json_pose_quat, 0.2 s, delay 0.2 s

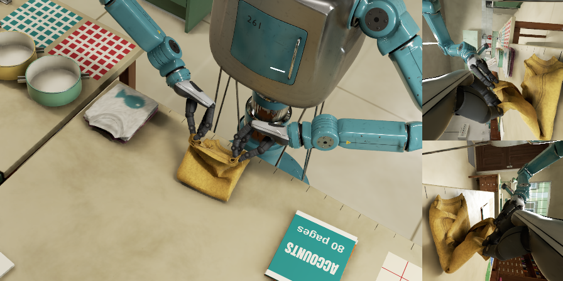R 388 -34 898, 63 35 -70, -31 93 18, 0, tips 15 39 125, 24 49 125, 4 49 127. L 378 88 901, 67 -34 -66, 16 94 -31, 0, tips 16 -36 125, 21 -50 126, 8 -51 126. Base. Camera 1328 477 2166, -57 -29 -77, -54 84 9
{"right": {"position": [0.388, -0.034, 0.898], "rotation": [0.361, -0.115, 0.914, 0.144], "gripper": 0.000, "thumb": [0.015, 0.039, 0.125], "index": [0.024, 0.049, 0.125], "middle": [0.004, 0.049, 0.127]}, "left": {"position": [0.378, 0.088, 0.901], "rotation": [0.371, 0.018, 0.912, -0.177], "gripper": 0.000, "thumb": [0.016, -0.036, 0.125], "index": [0.021, -0.050, 0.126], "middle": [0.008, -0.051, 0.126]}, "base": [0.000, 0.000, 0.000]}

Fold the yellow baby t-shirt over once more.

{"right": {"position": [0.350, -0.032, 0.859], "rotation": [0.387, -0.122, 0.901, 0.153], "thumb": [0.017, 0.058, 0.119], "index": [0.020, 0.039, 0.122], "middle": [0.005, 0.042, 0.123]}, "left": {"position": [0.340, 0.085, 0.862], "rotation": [0.405, 0.032, 0.895, -0.185], "thumb": [0.019, -0.072, 0.108], "index": [0.018, -0.027, 0.114], "middle": [0.005, -0.039, 0.119]}}
